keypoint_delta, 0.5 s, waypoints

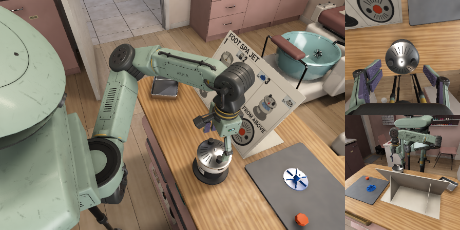R 138 586 387, 0 100 0, 28 0 -96, 98. Base. Camera 752, 0 76 65, 100 0 0

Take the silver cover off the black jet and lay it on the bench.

R500535500501501496498501504 B500500500
